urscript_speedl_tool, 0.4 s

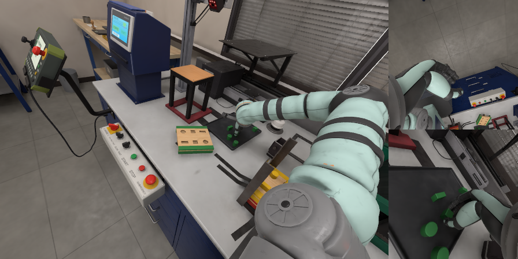R 285 470 557, 0 100 0, 55 0 83, 17, tips 13 23 104, 20 53 105, 5 53 106. L -554 78 -198, 31 41 86, 13 -91 39, 21, tips 13 -23 104, 21 -56 105, 6 -56 105. Base. Head -43 32. Camera 498, 10 65 75, 99 -15 0

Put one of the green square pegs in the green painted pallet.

speedl(in_tool([0.004, -0.009, -0.087, 0.01, 0.01, -0.06]), a=5) # right
rq_move(255) # right
set_thumb([0.003, 0.024, -0.008]) # right
set_index([-0.003, -0.011, -0.004]) # right
set_middle([0.000, -0.014, -0.007]) # right
speedl(in_tool([0.000, 0.001, 0.001, 0.00, 0.00, 0.00]), a=5) # left
rq_move(190) # left
set_thumb([0.000, 0.000, 0.000]) # left
set_index([0.000, 0.000, 0.000]) # left
set_middle([0.000, 0.000, 0.000]) # left
set_base([0.000, 0.000, 0.000])
set_head([0.00, 0.00])
